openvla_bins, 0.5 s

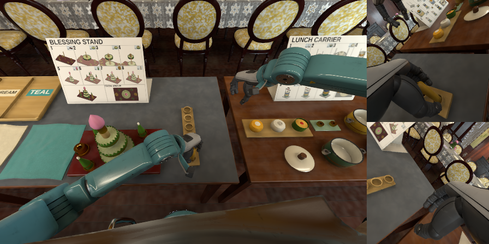R 209 -98 589, 0 57 82, -36 -76 54, 40, tips 15 19 124, 21 74 126, 4 74 125. L 37 121 579, 12 63 77, -56 68 -48, 40, tips 15 -19 124, 21 -74 125, 4 -75 125. Base. Head -8 55. Camera 609, 0 -57 -82

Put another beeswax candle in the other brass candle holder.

128 128 128 128 128 128 106 128 128 128 128 128 128 128 128 128 128 128 128 128 128 128 67 128 124 128 128 134 128 128 133 128 128 128 128 128 128
